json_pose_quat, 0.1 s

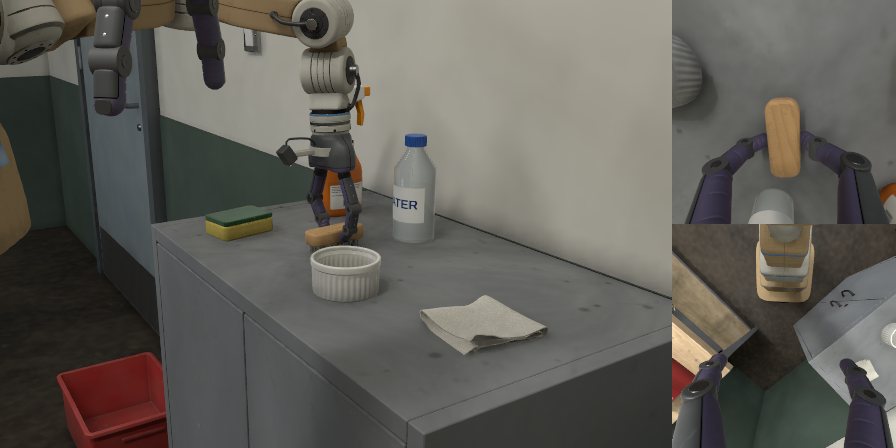R 346 13 307, 0 0 -100, 0 100 0, 126, tips 0 -74 146, 0 74 147. L 319 581 32, 4 -2 -100, -75 66 -5, 31, tips 0 24 146, 0 -23 146. Camera 561 -423 349, -22 93 -28, 97 23 0
{"right": {"position": [0.346, 0.013, 0.307], "rotation": [0.001, 0.000, -1.000, 0.001], "gripper": 0.126, "thumb": [0.000, -0.074, 0.146], "index": [0.000, 0.074, 0.147]}, "left": {"position": [0.319, 0.581, 0.032], "rotation": [0.015, -0.410, 0.912, -0.018], "gripper": 0.031, "thumb": [0.000, 0.024, 0.146], "index": [0.000, -0.023, 0.146]}}

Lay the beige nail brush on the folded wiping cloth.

{"right": {"position": [0.347, 0.013, 0.307]}, "left": {"position": [0.322, 0.578, 0.068], "rotation": [0.016, -0.414, 0.910, -0.019], "gripper": 0.016, "thumb": [0.000, 0.013, 0.143], "index": [0.000, -0.009, 0.141]}}
